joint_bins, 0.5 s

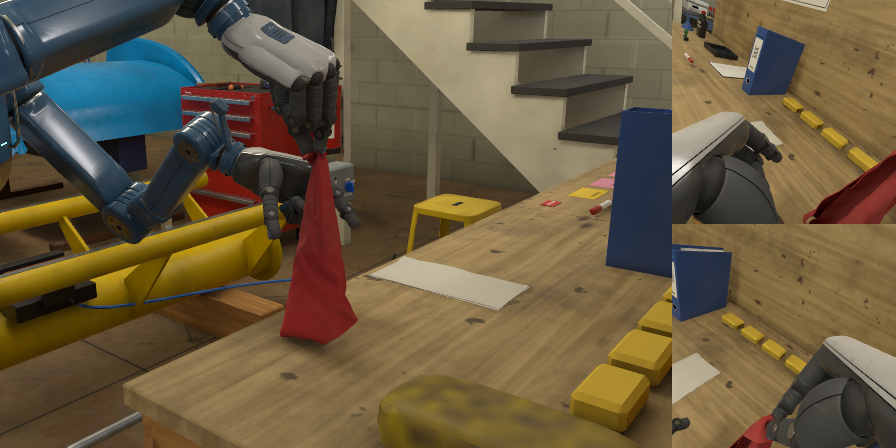R joints 87 66 -69 114 61 -83 80, 757 -373 1180, 17 23 -96, 87 -49 4, 0, tips 22 55 178, 24 74 179, 9 64 89, -14 61 79, -31 60 72. L joints 38 0 -48 102 1 -69 98, 764 -252 1020, 28 -78 -57, -94 -34 1, 86, tips 22 6 178, 21 -139 179, 9 -62 106, -14 -57 94, -31 -55 85. Torso joints 380. Camera 681 -1382 1345, 10 96 -28, 99 -11 -1

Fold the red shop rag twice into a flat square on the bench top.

128 128 128 128 128 128 128 0 128 128 128 128 128 128 128 128 128 128 128 128 128 128 128 128 128 128 128 128 128 128 183 128 127 128 128 129 128 128 128 128 128 128 128 128 128 128 128
